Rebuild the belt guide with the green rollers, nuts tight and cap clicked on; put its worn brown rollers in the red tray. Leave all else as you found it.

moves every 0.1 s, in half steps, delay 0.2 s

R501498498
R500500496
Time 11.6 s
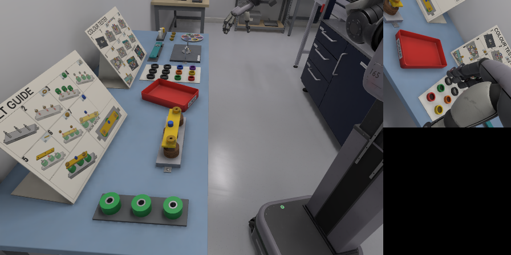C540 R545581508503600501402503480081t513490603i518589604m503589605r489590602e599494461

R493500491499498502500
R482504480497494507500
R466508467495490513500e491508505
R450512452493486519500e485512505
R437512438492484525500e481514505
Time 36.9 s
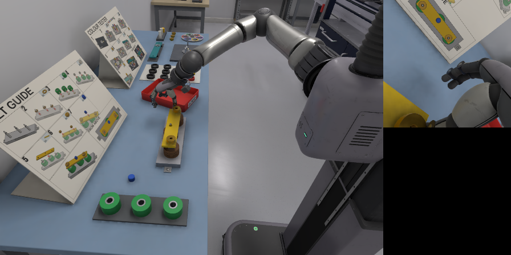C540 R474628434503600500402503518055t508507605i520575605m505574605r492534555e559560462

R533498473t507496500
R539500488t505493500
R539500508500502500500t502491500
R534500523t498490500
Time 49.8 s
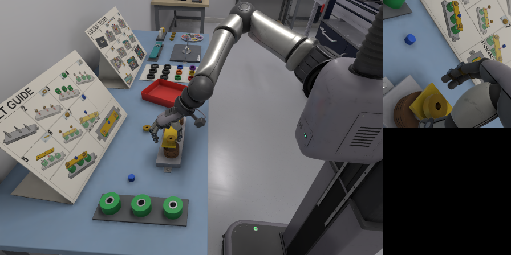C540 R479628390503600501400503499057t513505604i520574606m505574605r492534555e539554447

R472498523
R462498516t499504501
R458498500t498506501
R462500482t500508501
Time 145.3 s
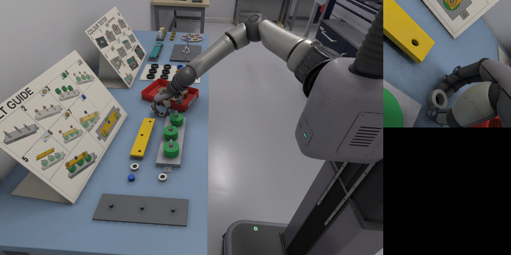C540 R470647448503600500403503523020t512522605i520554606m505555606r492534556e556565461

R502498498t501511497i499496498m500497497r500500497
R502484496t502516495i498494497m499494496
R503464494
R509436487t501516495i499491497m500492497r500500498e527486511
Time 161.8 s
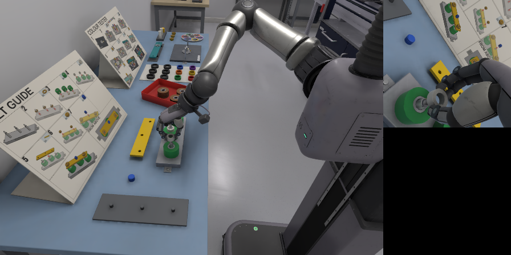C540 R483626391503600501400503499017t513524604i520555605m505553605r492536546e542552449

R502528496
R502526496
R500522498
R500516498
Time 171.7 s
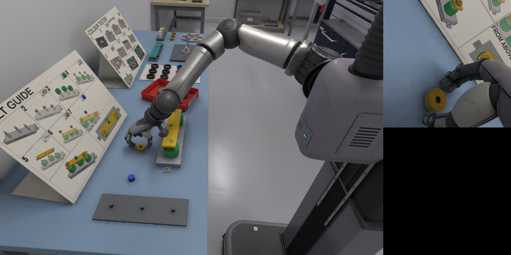C540 R456647399503600501400503504034t513516604i520563606m505563605r492534556e530564439

Rt500504499i500499499m500500499r500500499
R502500498t501509497i499496498m500498498r500500498
R502498498t501514496i499494498m500495498r500500497
R500484498i499493498
R502466498500498500500t501513496i499492498m499493498r500500498
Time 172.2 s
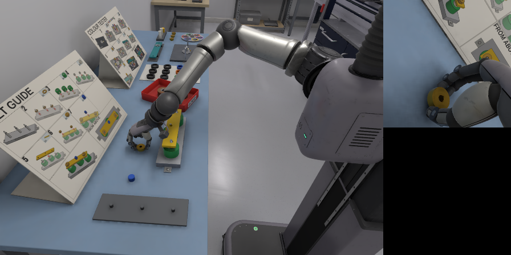C540 R456647399503600501400503504023t513522604i520558605m505558604r492534554e530564439

R511442495500496500500t501514496i499491498r500500498e517470516
R525426490500492500500r500500498e526464525
R546418484500486500500t501515496m500492498r500500498
R565420476500478500500r500500498
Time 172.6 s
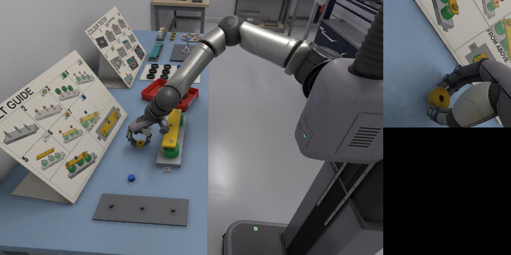C540 R457639399503600501400503502022t513522604i520557605m505557605r492534551e532560441

R581432470500470500500m500493498r500500498
R590446464500464500500r500501498
R590462466500464498500
R583474470500468498500
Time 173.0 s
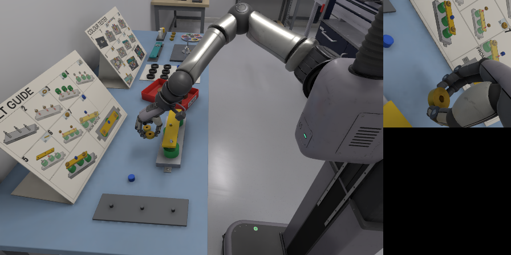C540 R469627394502600501401502486022t513522604i520557605m505557605r492534549e540553448

R566490478500476498500
R548500484500482500500r500501499e519506516
Re509510511
R511502495
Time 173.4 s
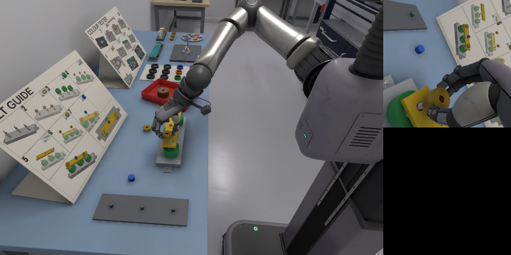C540 R481624390502600501405503470022t513522604i520557605m505557605r492535548e546551452

hold
hold
hold
hold
hold
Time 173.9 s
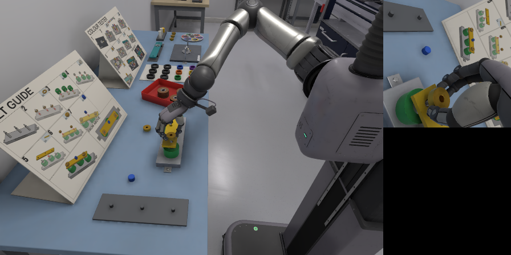C540 R482625389502600501405503468022t513522604i520557605m505557605r492536547e546552453

hold
R500500498
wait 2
R500502500
R500504500
R500506498
R500508498
R500508498t500515496
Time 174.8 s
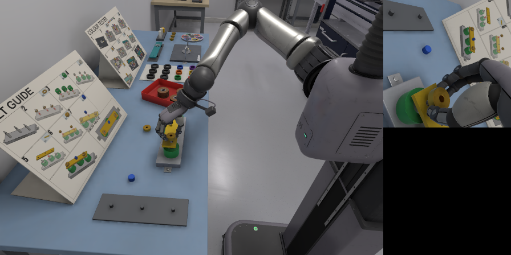C540 R482626389503600501405503468022t513522604i520557605m505557605r492536547e546552453

R500508498
hold
hold
hold
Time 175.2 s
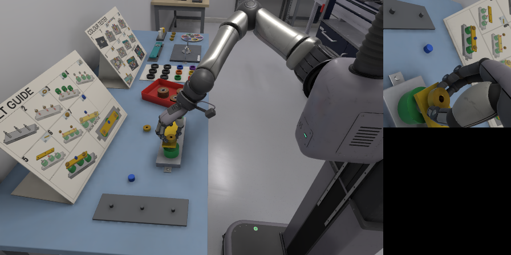C540 R482627389502600501405503468022t512522604i520557605m505557605r492536547e545553452

R500500500502546498500
R500500500502594498500
R500500498502628500500e433502439
R500500498500636502500
R500500500500638502500
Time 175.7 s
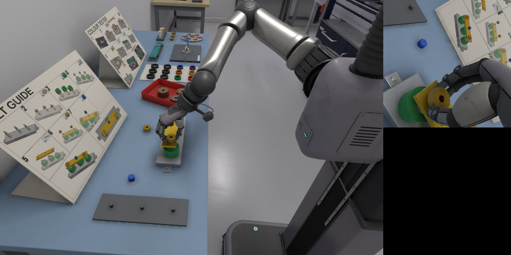C540 R483627390504600501400504500022t512522604i520557605m505557605r492536547e539553447

R500500500502632502500t501511497i499494499m500494498
R500500500502592500500t500504499i500498499m500498499
R500498500502548500500t500499500i500501500m500501500
Rt500498500i500503500m500503500
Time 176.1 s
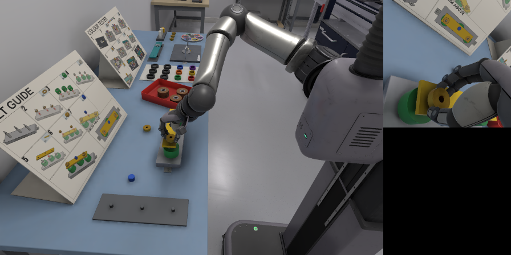C540 R486627391503600498431503573022t512521604i520556605m505557605r492536547e528554433

R502498500500496500500t501498500i500504500m500504500
R502498500500454500500t501497500i500505500m500505500
R500498498500412500500t501488500i500512500m500511500r500499504
R500498498500380500500t501486500i500513500m500513500r500498505e561496582
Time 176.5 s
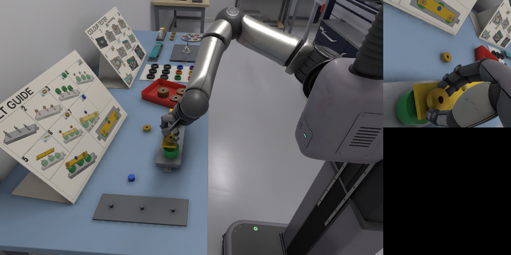C540 R486627391503600498439503579029t512519604i520560605m505560605r492536547e528553433

R502498498500374500500r500498505
R494500499500396502500i500505500r500499504
R486500499500426502500r500500503
R486500497500460502500
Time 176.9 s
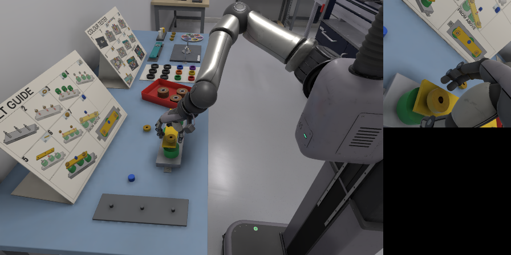C540 R484627391504600500403504523055t513506604i520573605m505573605r492534552e538553446

Rr500500502
hold
hold
R490500497
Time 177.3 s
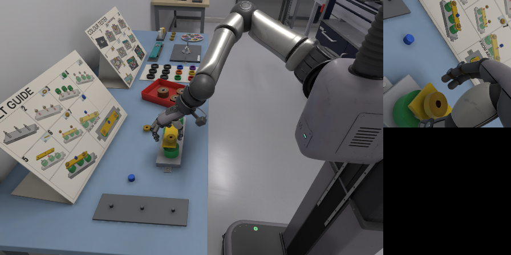C540 R481627390503600501400503499057t513504604i520574605m505574605r492534555e540553448

R478500494
R473500483
R476500474
R473498471500500500500
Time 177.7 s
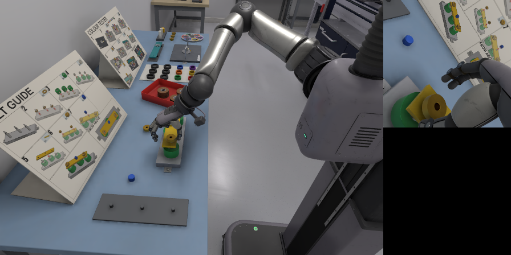C540 R479627390503600501400503499058t513503604i520574605m505574605r492533556e539553447

R464498478t501506500
R460500496t500508500
R462500515
R475500532t497507500e509510515
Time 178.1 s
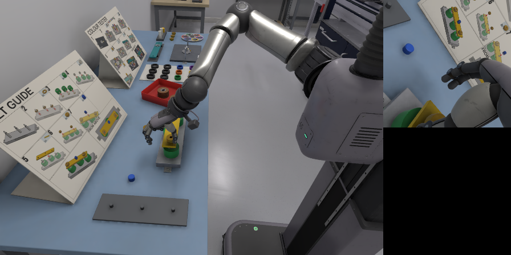C540 R474627386503600501400503499061t515500604i520574605m505574605r492533556e535553442

R490500539t495506500
R508500541t494503500
R525500533t494499500
R536498518t498496500
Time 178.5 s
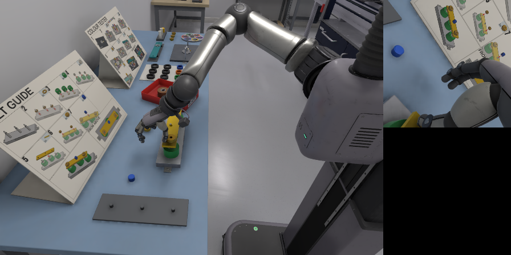C540 R470627391503600501400503499051t515510604i520574605m505574605r492533556e537554445

R540500500t499495500
R534500481t501495500
R527500466t502494500
R512498457t505494501
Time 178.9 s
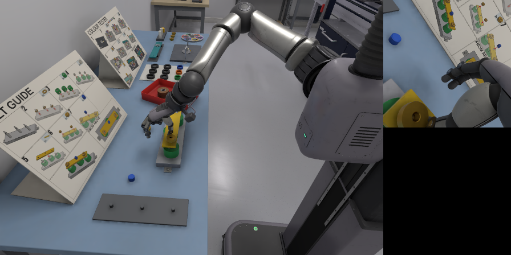C540 R475627394503600501400503499052t509509604i520574605m505574605r492533556e540554448

R498496454t508496501
R478496462t509499501
R464498476t509504501
R458500498t506506501
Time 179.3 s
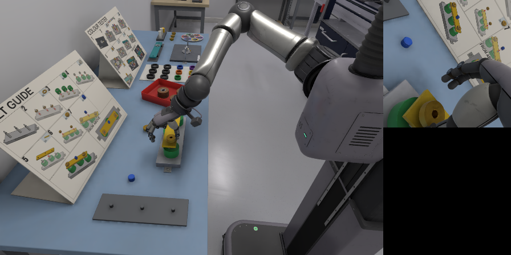C540 R477627388503600501400503499063t510498604i520574605m505574605r492533556e537553444

R462500514t503508501
R477500530t499507500e509512515
R492498537t496506500e518510524
R508498539t493504500
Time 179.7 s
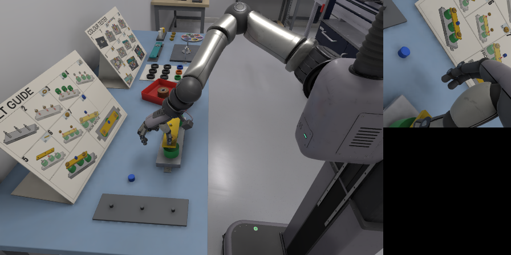C540 R471628387503600501400503499058t520503605i520574605m505574605r492533556e535553443

R523500532t493500500
R536500518t492496500
R542502500t494493499
R540500482t496491499
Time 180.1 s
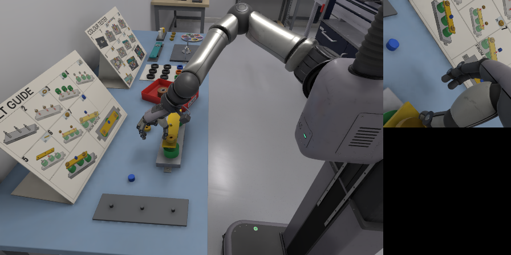C540 R471627394503600501400503499049t515512605i520574605m505574605r492533556e539554448

R531500467t499491499
R514498457t502492500
R496500455t505494500
R479498464t508498501
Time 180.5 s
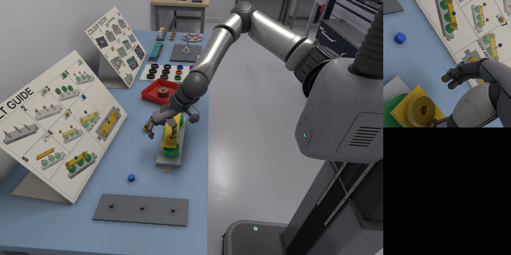C540 R477628392503600501400503499057t505505603i520574605m505574605r492533556e539554447

R466498475t510502501
R458498494t508506501
R461500512t504508501
R473500530t500508500
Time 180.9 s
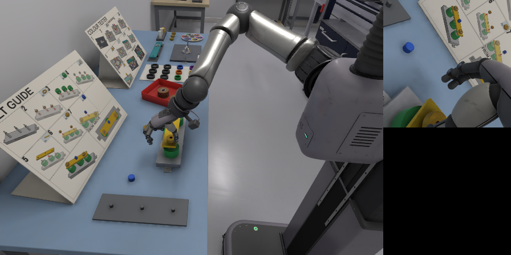C540 R473628386503600501400503499064t516497604i520574605m505574605r492533556e535553443

R488500539t496508500
R506500541t493506500e525508531
R523500534t491502500
R536502520t491498500
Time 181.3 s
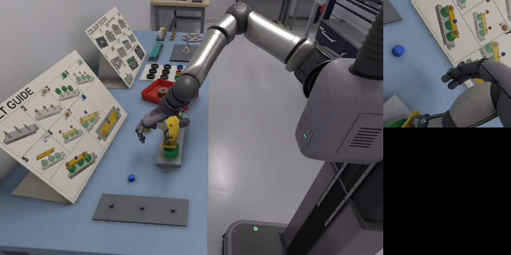C540 R470627391503600501400503499054t521508604i520574605m505574605r492533556e537554445

R544500502t492495500
R540500482t495493500
R533500469t498492500
R527500472t501494500
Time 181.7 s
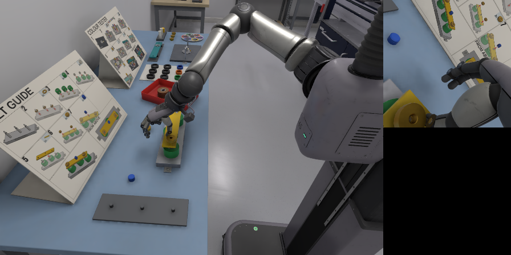C540 R475628394503600501400503499051t509510604i520574605m505574605r492533556e540554449

R526500480t505495500
R521498490t507497501
Rt504500500
Rt502502500
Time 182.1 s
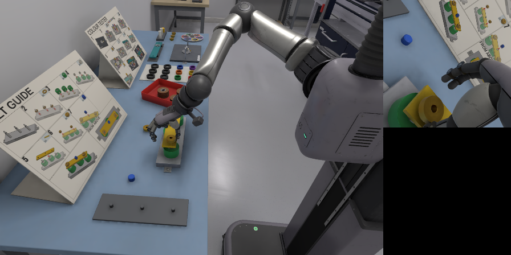C540 R480628390503600501400503499058t509503604i520574605m505574605r492533556e540554448

hold
hold
R490498499
R480498498
R475498486
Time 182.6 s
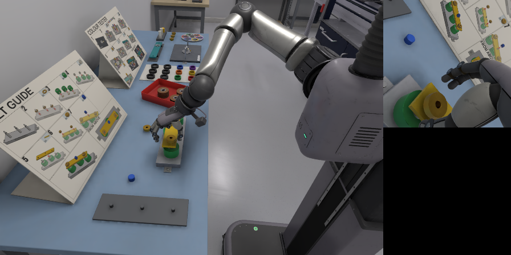C540 R481628390503600501400503499057t512504604i520574605m505574605r492533556e540554448

R476498474
R473498471
R464500478t503506501e478506478
R458500496e487508489
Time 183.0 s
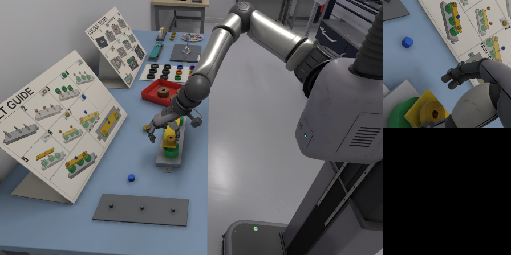C540 R477628388503600501400503499062t511499604i520574605m505574605r492533556e537553444

R460500514t499509500
R473500530t497510500
R490500539t494508500
R508500539
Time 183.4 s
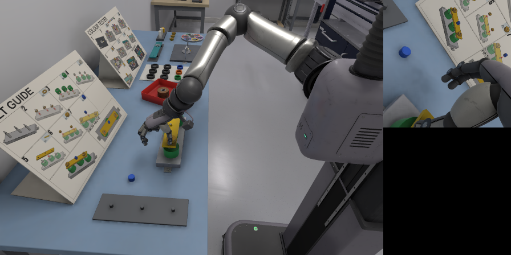C540 R471628387503600501400503499057t518504604i520574605m505574605r492533556e535554443

R525498531t496499500
R535498513t498496500
R538498500t500495500
R536500481t502493500
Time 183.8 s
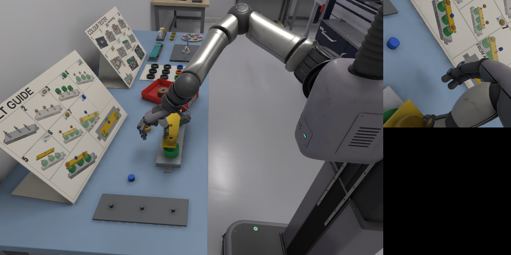C540 R472628394503600501400503499051t511510604i520574605m505574605r492533556e539554448

R529500467t503492500
R514498457t505493500
R496498455t507495500
R477498464
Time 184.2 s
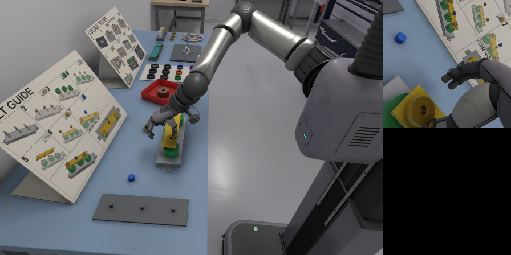C540 R477628392503600501400503499057t508504604i520574605m505574605r492533556e539554447

R464498478t507503500e476506476
R460498498t504505500
R462498515t501506500
R473500528t498506500
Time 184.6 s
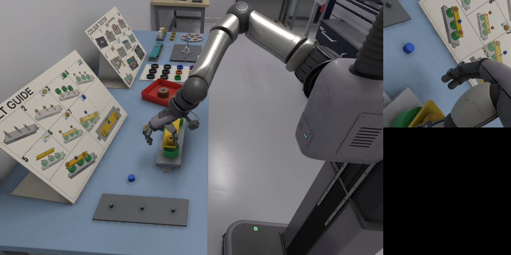C540 R473628386503600501400503499062t518499604i520574605m505574605r492533556e535554443

R488500537500500500500t495506501
R506502539
R523500532t491501500
R536500518t490497500
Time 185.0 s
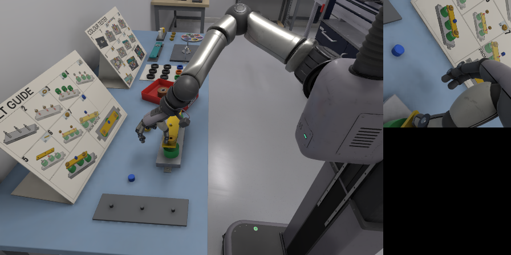C540 R470628391503600501400503499053t520508604i520574605m505574605r492533556e537554445

R542500502t491493499
R538500484t495491500
R529498469t499490500
R510498461t501493500
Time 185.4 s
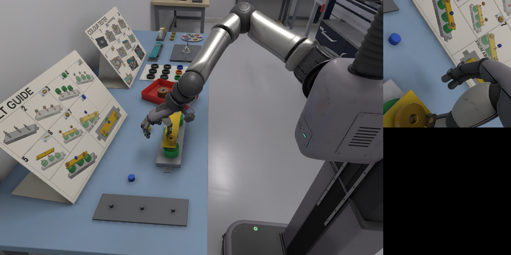C540 R475628394503600501400503499051t508510604i520574605m505574605r492533556e540554448

R496498459t504495500e476502478
R479498466t507498500
R468498477t509503501
R460498494t509506501
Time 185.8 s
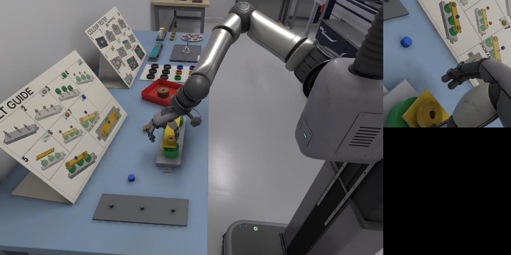C540 R477628388503600501400503499063t505498603i520574605m505574605r492533556e537554445

R459500512t505509501
R467500529t501512501
R484502539t496511500
R504500541t493510500
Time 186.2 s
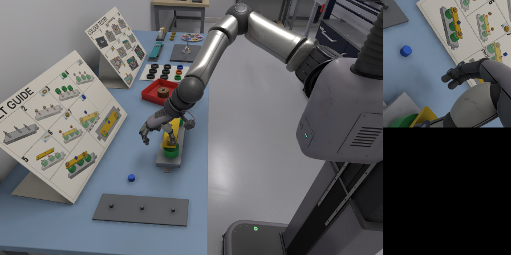C540 R471628387503600501400503499063t520498604i520574605m505574605r492533556e535554443

R518500540
R527500531t485508501
R534502519t480504501
R536504501t476498502
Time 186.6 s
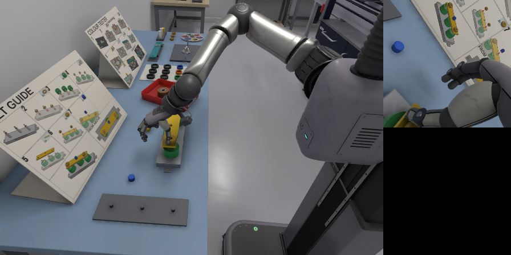C540 R472628391503600500400503500053t534508602i520574605m505574605r492533556e539554447

R533506489t473491502
R535504491t472484502
R536506499t472477501e509508511
R531504507t471471499
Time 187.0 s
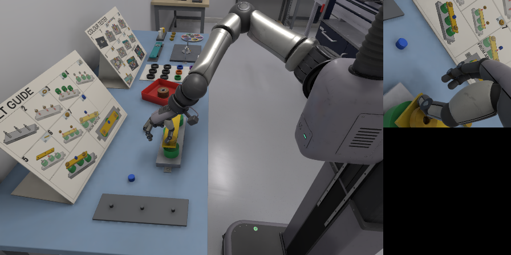C540 R476627390502600500400502500036t526525602i520574605m505574605r492533556e539553447

R525506512t468466497
Rt468471493
Rt498494498
R498500496t515506503
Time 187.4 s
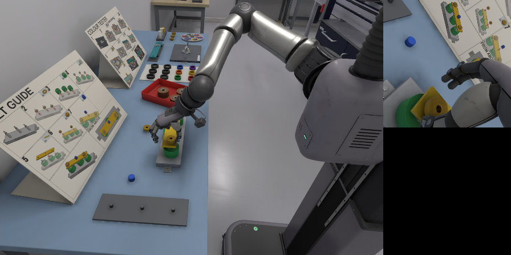C540 R481628390503600501400503500062t498499602i520574605m505574605r492533556e541555449

Rt518511505
Rt512508503
R502498498t506504501
R500498496
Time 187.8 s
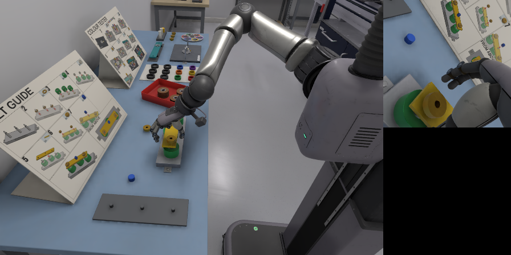C540 R481628390503600501400503499059t509502604i520574605m505574605r492533556e540554449

hold
hold
hold
R502498498
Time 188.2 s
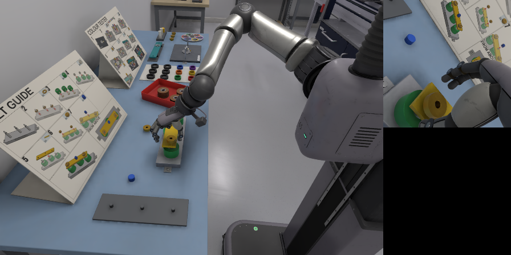C540 R481628390503600501400503499057t512504604i520574605m505574605r492533556e540554448

hold
R508498499t500502500i500499500m500499500
R516498500500502500500t500510500i500494500m500495500r500500499
R520498500t500504500i500496500m500497500r500501500
Rt500510500i500489500m500489500
R508500499t500511500i500488500m500488500
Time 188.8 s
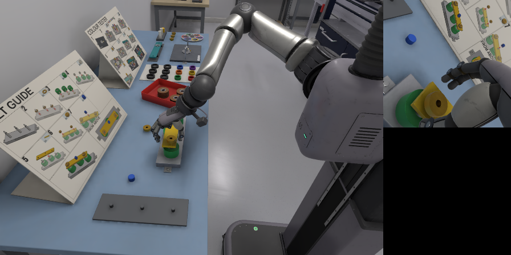C540 R482628390503600501400503499049t513509604i520571605m505571605r492533555e541554449

Rt500511500i500488500m500488500
Rt500510500i500488500m500489500r500499500
R500500498t500510500i500501500m500490500
R502500498500508500500t500505499i499496499m500498499r500500499
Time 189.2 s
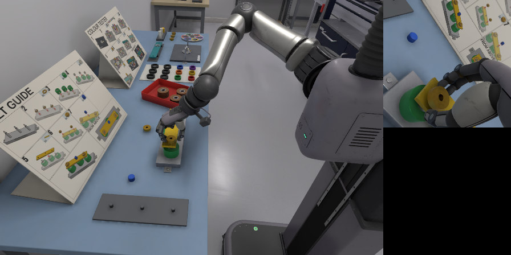C540 R484628390503600501400503500027t513520604i520560606m505559605r492534556e541554449

R502500496500524500500t502516494i498491497m500494496r500500498
R502500496500540500500t503526488i498484495m500488493r500500497
R500500496500548500500t504526489i498483495m500486494
R500498496500548500500t504528488i497481494m500484494r500500498
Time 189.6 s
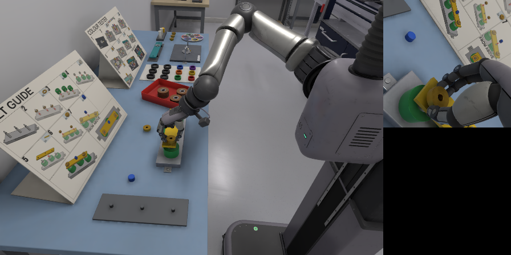C540 R484628391503600500400503508021t512524604i520558605m505557605r492534554e539554447

R500496498502548500500r500500498
R500498498502548500500m499485494r500500498e471504469
R502498496502548500500t506528488r500500498
R502498496500548500500
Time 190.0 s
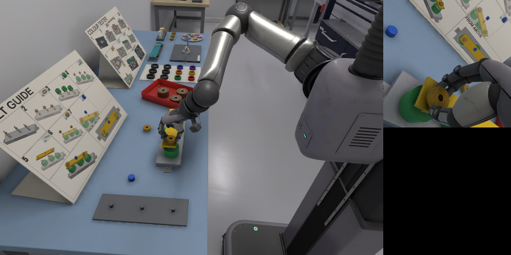C540 R485628391503600499407503537020t511524604i520557605m506556605r492534552e534554442

R500498496500548500500t506529487i498483494r500500498
R500498496500548500500
R500498496500550500500
R500498496500550500500r500501498
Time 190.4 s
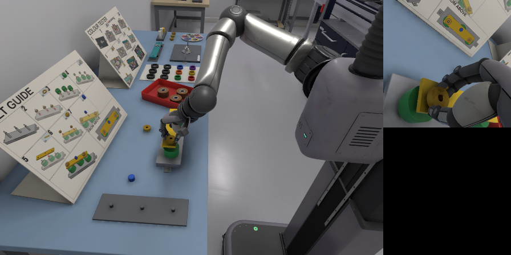C540 R486628391503600499422503562020t512524604i520557605m505556605r492534549e530554436

R500498496500548500500
R500498496502548500500
R500498496502548500500
R500498496500548500500r499501500
